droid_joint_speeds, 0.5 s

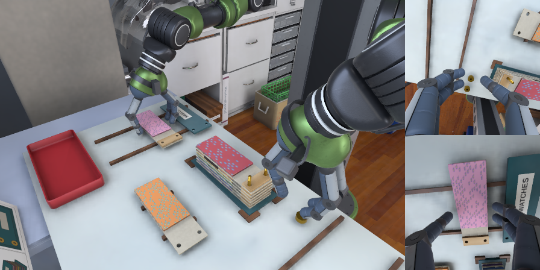R joints -18 -2 95 -14 -56 -158, 503 -103 38, 0 0 -100, -100 0 0, 71, tips 0 -45 146, 12 43 147, -12 44 146. L joints 23 6 100 42 -110 90, 479 314 117, 0 0 -100, 18 -98 0, 28, tips 0 23 145, 12 -22 146, -12 -22 146. Torso joints 663. Base. Camera 749 465 446, -46 -66 -60, -81 59 -3

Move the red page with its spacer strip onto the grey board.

[-0.11, 0.03, 0.24, -0.04, -0.29, 0.04, 0.43, 0.000, 0.000, 0.000, 0.000, 0.000, 0.000, 0.000, 0.000, 0.000, 0.00, 0.00, 0.00, 0.00, 0.00, 0.00, 0.78, 0.000, 0.000, 0.000, 0.000, 0.000, 0.000, 0.000, 0.000, 0.000, 0.000, 0.000, 0.000, 0.000]
